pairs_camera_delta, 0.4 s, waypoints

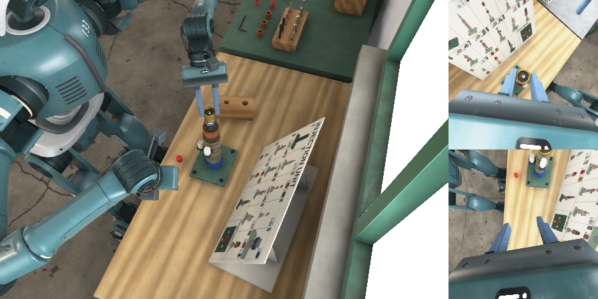R -149 77 823, 3 19 98, 100 1 -3, 54. L -39 -102 926, 11 91 40, -99 14 -6, 29. Base. Camera 1032, -2 -51 -86

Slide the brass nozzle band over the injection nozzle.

R: position x=+0 y=+0 z=+0 rotation rx=+0.0 ry=-0.1 rz=+0.0 | L: position x=+1 y=+5 z=+11 rotation rx=+0.0 ry=+0.1 rz=-0.2 grip=-29 | base forward=+0 left=+0 turn_left=+0.0
